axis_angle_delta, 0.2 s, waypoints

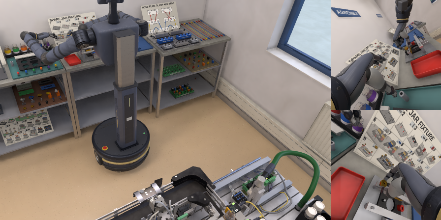R 527 116 102, 0 0 -100, 100 -4 0, 11, tips 15 29 124, 15 64 125, 7 45 63, -10 43 56, -22 42 51. L 581 328 143, 15 -48 -86, -25 83 -50, 96, tips 15 12 123, 21 -106 124, 4 -106 125, -13 -107 122, -28 -104 102. Base. Camera -1597 701 1247, 61 -45 -65, -53 -84 8

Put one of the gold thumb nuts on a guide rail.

right position: 0.0 0.0 -0.2; rotation: 0.17 0.69 -0.70 0.7; gripper: 0.0; thumb: 0.0 0.9 -0.3; index: 0.1 -0.8 -0.2; middle: 0.0 0.0 0.0; ring: 0.0 -0.1 0.0; little: 0.1 -0.1 0.1
left position: 0.0 0.0 0.0
base: 0.0 0.0 0.0
